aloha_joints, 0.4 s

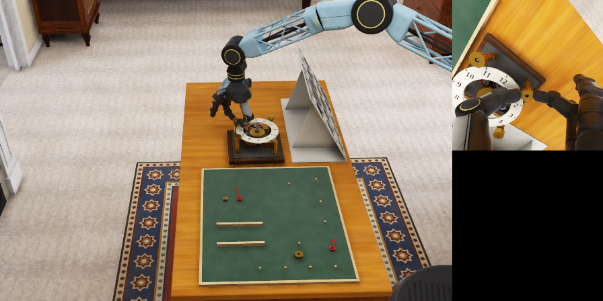R joints 20 67 15 55 -15 60 33, 918 -210 91, 0 0 -100, 78 -63 0, 20, tips 0 -24 158, 30 97 176, 0 19 160, -30 96 176. Torso joints 605. Camera 600 1388 1205, 17 -78 -61, -98 -21 -1
[0.350, 1.175, 0.253, 0.957, -0.270, 1.043, 0.572, 0.13, 0.000, -0.024, 0.158, 0.030, 0.097, 0.176, 0.000, 0.019, 0.160, -0.030, 0.096, 0.176, 0.605]

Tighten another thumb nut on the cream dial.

[0.286, 1.164, 0.108, 0.959, -0.116, 1.033, 1.262, 0.03, 0.000, -0.018, 0.155, 0.030, 0.097, 0.176, 0.000, 0.010, 0.155, -0.030, 0.096, 0.176, 0.605]
